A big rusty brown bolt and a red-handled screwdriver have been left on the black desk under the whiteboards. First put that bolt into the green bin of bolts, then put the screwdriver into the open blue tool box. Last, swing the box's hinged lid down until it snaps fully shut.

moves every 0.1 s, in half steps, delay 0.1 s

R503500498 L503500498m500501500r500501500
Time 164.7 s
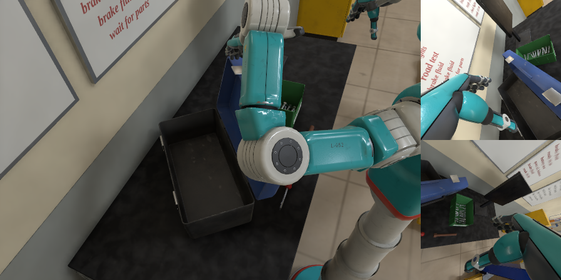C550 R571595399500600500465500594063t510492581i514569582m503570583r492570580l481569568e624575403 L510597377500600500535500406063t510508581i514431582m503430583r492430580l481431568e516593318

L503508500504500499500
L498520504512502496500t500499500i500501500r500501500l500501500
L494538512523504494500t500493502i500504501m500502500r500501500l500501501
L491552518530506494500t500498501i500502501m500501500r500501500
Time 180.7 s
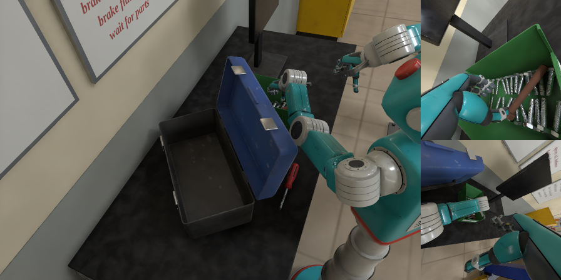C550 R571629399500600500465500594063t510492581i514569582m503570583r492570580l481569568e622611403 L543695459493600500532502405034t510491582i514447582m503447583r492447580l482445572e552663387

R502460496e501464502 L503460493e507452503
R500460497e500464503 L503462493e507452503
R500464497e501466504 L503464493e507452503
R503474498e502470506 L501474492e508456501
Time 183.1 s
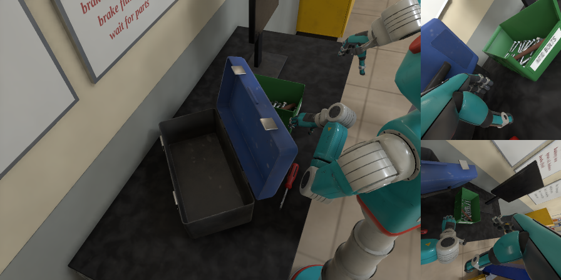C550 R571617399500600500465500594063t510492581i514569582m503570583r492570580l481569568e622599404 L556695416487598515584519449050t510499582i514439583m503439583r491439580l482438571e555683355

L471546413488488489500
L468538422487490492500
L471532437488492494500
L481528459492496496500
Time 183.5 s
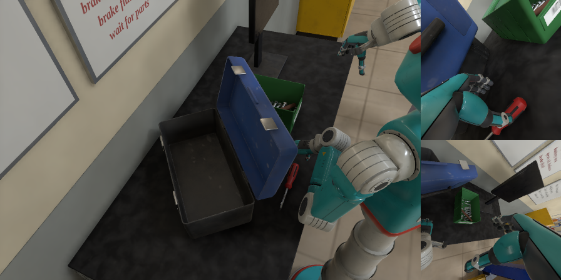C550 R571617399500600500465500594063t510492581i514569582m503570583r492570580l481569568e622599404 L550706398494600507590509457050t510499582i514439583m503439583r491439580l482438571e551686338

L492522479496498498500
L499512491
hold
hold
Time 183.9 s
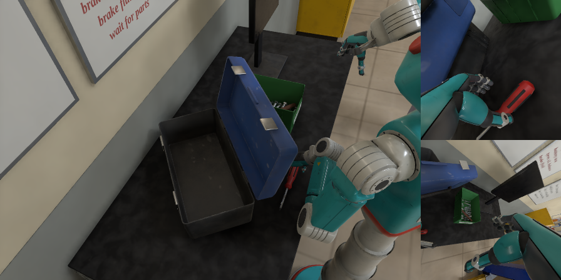C550 R571617399500600500465500594063t510492581i514569582m503570583r492570580l481569568e622599404 L547710392496600503591505458050t510499582i514439583m503439583r491439580l482438571e550685332

hold
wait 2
L503498500
L502500503
L502500503
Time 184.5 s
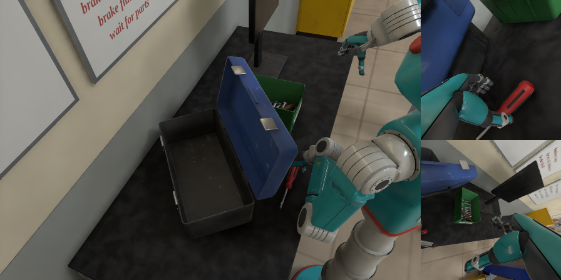C550 R571617399500600500465500594063t510492581i514569582m503570583r492570580l481569568e622599404 L547710392496600503591505458050t510499582i514439583m503439583r491439580l482438571e550685333

hold
hold
L502500499
L503510498
L503524498e496498501
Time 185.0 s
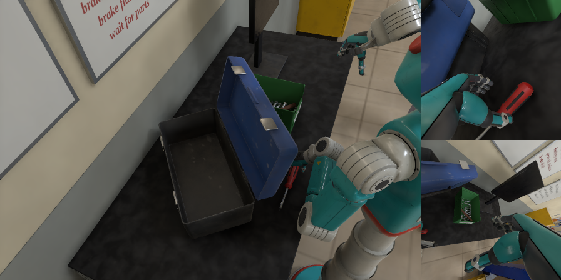C550 R571617399500600500465500594063t510492581i514569582m503570583r492570580l481569568e622599404 L547711393496600503591505458050t510499582i514439583m503439583r491439580l482438571e550685333

L503538498
L503546498t500496500i500504500m500504500r500504500l500504501
L503540498
L503526498
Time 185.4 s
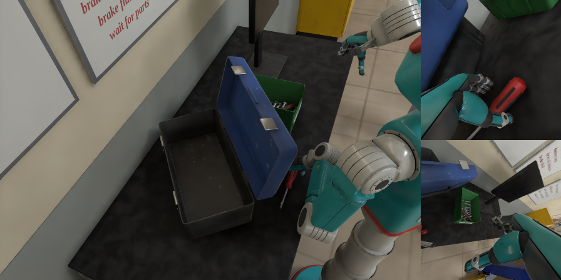C550 R571617399500600500465500594063t510492581i514569582m503570583r492570580l481569568e622599404 L547718393496600503591505458049t510499582i514440583m503440583r492439580l482439571e550685332

L503512498t500493500i500505500m500502500
Lt500500499i500501500m500501500
Lt500500499
Lt500496500i500506500m500506500r500506500l500505500
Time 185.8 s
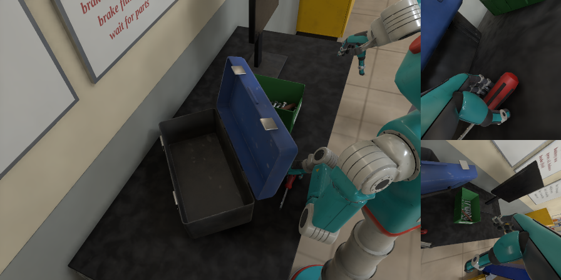C550 R571617399500600500465500594063t510492581i514569582m503570583r492570580l481569568e622599404 L547722392496600503591505458039t510493582i514445583m503443583r492443580l482442572e551685332

Lt500488500i500512500m500512500r500512500l500513500
Lt500488500i500512500m500512500r500512500l500512500
Lt500495500i500502500m500501500r500506500l500505500
Lt501487497i500505499m500500499l500502500
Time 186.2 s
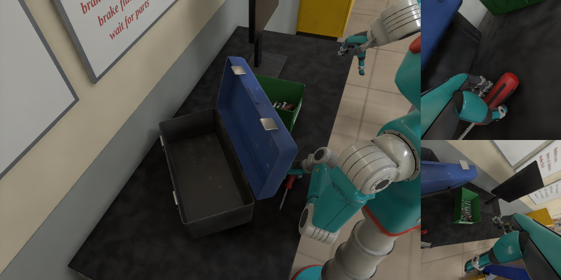C550 R571617399500600500465500594063t510492581i514569582m503570583r492570580l481569568e622599404 L547722392496600503591505458024t510487582i514453583m503453583r491452581l482453572e551685332

Lt502476492i500510497m500503498r501504499
Lt502474489i500514495m500506497
Lt501480491i499514495m500505498r501506498l500502500
L503496498t501480491i499516494m500507498r500506498l500503500
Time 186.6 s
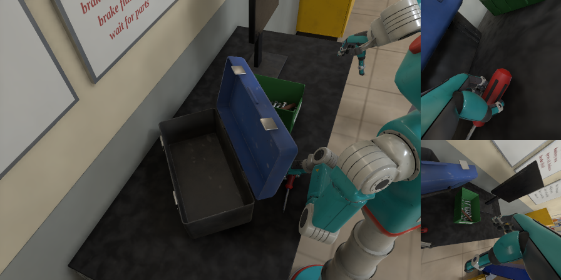C550 R571617399500600500465500594063t510492581i514569582m503570583r492570580l481569568e622599404 L547722392496600503591505458015t511479581i514455582m502454582r492454581l482454572e551685332

L503488498
L502478499t501479491i500516495r500504499l501503499
L502464499t501478490m501505499l502504499
L502456499
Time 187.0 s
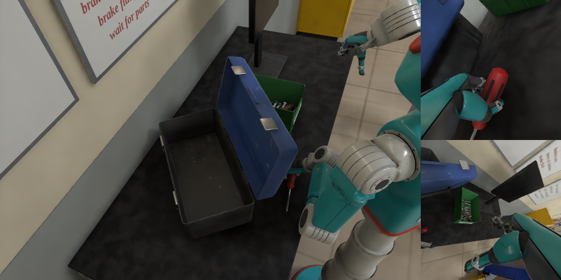C550 R571617399500600500465500594063t510492581i514569582m503570583r492570580l481569568e622599404 L547720392496600503591505458011t511479581i513458581m502457581r492457580l481456572e551685332

L503462498t500478490l501502500
L503474498m500504499r500503500
hold
L502496499
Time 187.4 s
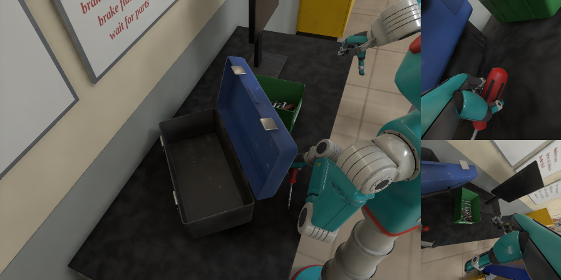C550 R571617399500600500465500594063t510492581i514569582m503570583r492570580l481569568e622599404 L548712392496600503591505458011t512479581i512458582m503458582r492457580l482456572e550685333

Lt499479490r500504499l502502500
hold
L502496496498498501500
L501492484497496500500
L499490467494490499500
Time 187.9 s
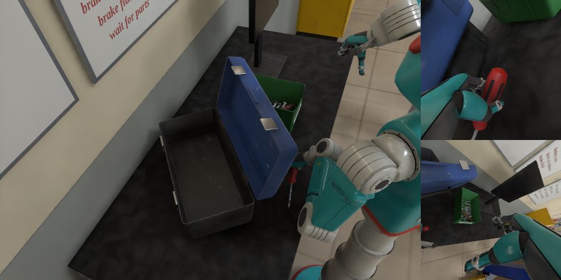C550 R571617399500600500465500594063t510492581i514569582m503570583r492570580l481569568e622599404 L547712392495600502591505459011t511479581i512458582m503458582r491458580l482456572e550685333

L497496436489482498500t498479490r501504499
L493504410482474495500
L488510396481470494500e525490431
L486512393479470495500e548488425
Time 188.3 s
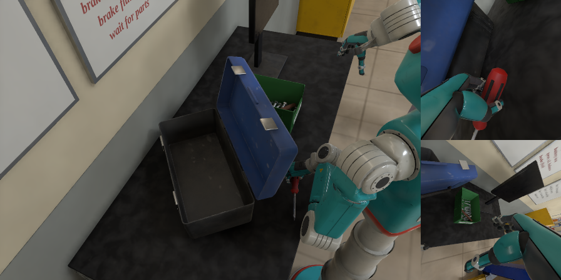C550 R571617399500600500465500594063t510492581i514569582m503570583r492570580l481569568e622599404 L546711380498600494595500470011t511479581i512458582m503458582r492458580l482456572e551684325

L485514391478470493500e559482427
L481514392478470493500e562476435
L476510392475470493500e547470445
L469504392474470491500
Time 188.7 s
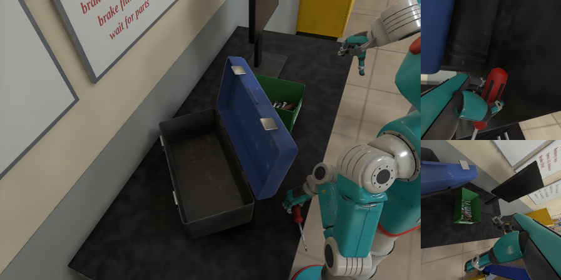C550 R571617399500600500465500594063t510492581i514569582m503570583r492570580l481569568e622599404 L542714357506598480599492493011t511479581i512458582m503458582r492458580l482456572e562680309

L460498397476472490500t497479490r500505498l503503499
L450492401478476489500
L439482409479480488500
L428472421483486490500i501513495l501502499
